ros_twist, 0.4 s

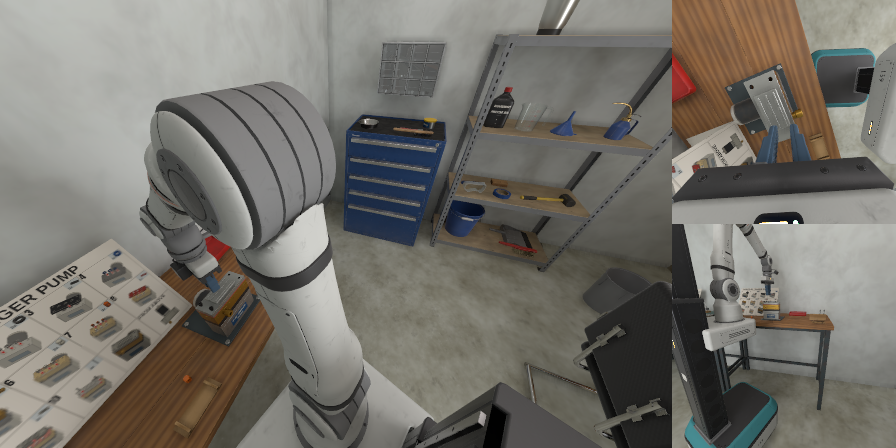R 439 23 1007, 0 -1 -100, -100 -5 0, 17. Base. Head -51 40. Camera -23 84 1496, 48 -59 -64, -77 -63 0

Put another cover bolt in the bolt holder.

twist: {linear: {x: -0.028, y: 0.056, z: -0.055}, angular: {x: 0.00, y: 0.00, z: -0.06}}
gripper: {position: 0.017}
cmd_vel: {linear: {x: 0.000, y: 0.000}, angular: {z: 0.000}}
head: {pan: 0.00, tilt: 0.00}
